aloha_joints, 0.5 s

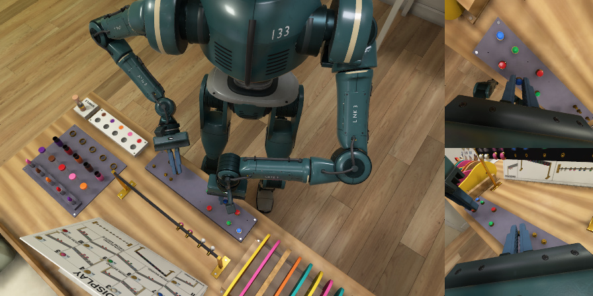R joints -36 54 -33 124 -55 -30 -91, 273 -205 52, 79 29 -54, 31 -95 -5, 6. L joints 54 13 -93 96 48 -81 -91, 350 -29 46, 10 -5 -99, 2 -100 5, 15. Torso joints 479. Base. Camera 698 47 1037, -47 -10 -88, -17 99 -3
[0.935, 0.219, -1.618, 1.683, 0.833, -1.414, -1.595, 0.13, -0.637, 0.935, -0.581, 2.167, -0.964, -0.517, -1.587, 0.05, 0.479, 0.000, 0.000, 0.000]

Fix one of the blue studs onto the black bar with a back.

[0.921, 0.224, -1.711, 1.879, 0.338, -1.366, -1.349, 0.00, -0.153, 1.234, -0.721, 2.428, 0.152, -0.792, -1.903, 0.06, 0.478, 0.000, 0.000, 0.000]
